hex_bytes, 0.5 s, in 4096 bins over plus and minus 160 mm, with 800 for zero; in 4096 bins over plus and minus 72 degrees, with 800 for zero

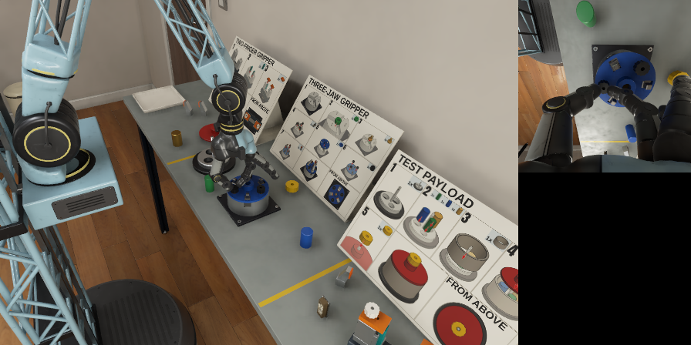R -66 682 845, 1 100 1, 89 -1 46, 9, tips 0 -18 175, 30 117 164, 0 14 176, -30 114 165. Camera 784, 0 61 79, 100 0 0

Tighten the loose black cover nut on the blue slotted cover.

7F67FE803800805DF1FFF8008357FC8007F180D8007CF7F08007BC82D
